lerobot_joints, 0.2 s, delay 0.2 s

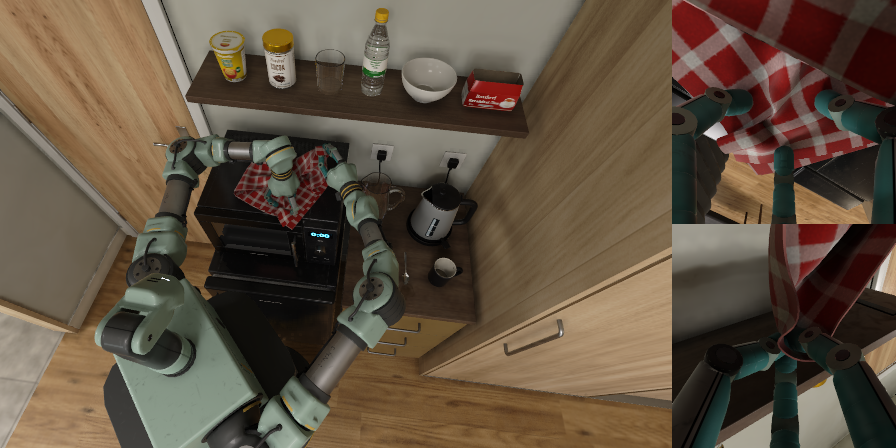R joints 102 -7 -117 61 -96 -30 168, 607 311 423, 23 97 3, -81 17 56, 0, tips 0 -3 146, 8 4 149, -5 5 148. L joints 89 58 -75 110 -133 130 30, 452 317 269, 0 0 -100, 91 42 0, 55, tips 0 35 146, 31 -18 147, -31 -18 147. Torso joints 489. Camera 174 -247 1173, 34 39 -86, 79 -62 3
{"right_j1.pos": 101.7, "right_j2.pos": -7.4, "right_j3.pos": -117.3, "right_j4.pos": 60.6, "right_j5.pos": -96.4, "right_j6.pos": -29.7, "right_j7.pos": 168.5, "right_grip.pos": 0, "right_thumb_x.pos": 0.0, "right_thumb_y.pos": -2.9, "right_thumb_z.pos": 146.0, "right_index_x.pos": 7.6, "right_index_y.pos": 3.9, "right_index_z.pos": 148.8, "right_middle_x.pos": -4.8, "right_middle_y.pos": 4.6, "right_middle_z.pos": 148.4, "left_j1.pos": 89.4, "left_j2.pos": 58.0, "left_j3.pos": -74.9, "left_j4.pos": 110.2, "left_j5.pos": -132.7, "left_j6.pos": 130.4, "left_j7.pos": 30.3, "left_grip.pos": 38, "left_thumb_x.pos": 0.0, "left_thumb_y.pos": 35.0, "left_thumb_z.pos": 146.5, "left_index_x.pos": 30.6, "left_index_y.pos": -17.7, "left_index_z.pos": 146.9, "left_middle_x.pos": -30.8, "left_middle_y.pos": -17.9, "left_middle_z.pos": 146.5, "t1.pos": 489.0}

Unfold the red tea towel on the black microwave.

{"right_j1.pos": 101.6, "right_j2.pos": -7.5, "right_j3.pos": -117.3, "right_j4.pos": 60.4, "right_j5.pos": -96.5, "right_j6.pos": -29.8, "right_j7.pos": 168.6, "right_grip.pos": 39, "right_thumb_x.pos": 0.0, "right_thumb_y.pos": 27.5, "right_thumb_z.pos": 122.3, "right_index_x.pos": -34.0, "right_index_y.pos": -19.8, "right_index_z.pos": 105.0, "right_middle_x.pos": 34.3, "right_middle_y.pos": -20.3, "right_middle_z.pos": 105.5, "left_j1.pos": 89.0, "left_j2.pos": 58.0, "left_j3.pos": -74.9, "left_j4.pos": 110.3, "left_j5.pos": -132.7, "left_j6.pos": 130.0, "left_j7.pos": 30.5, "left_grip.pos": 38, "left_thumb_x.pos": 0.0, "left_thumb_y.pos": 35.6, "left_thumb_z.pos": 146.5, "left_index_x.pos": 31.3, "left_index_y.pos": -18.1, "left_index_z.pos": 147.0, "left_middle_x.pos": -31.3, "left_middle_y.pos": -17.9, "left_middle_z.pos": 146.6, "t1.pos": 488.9}
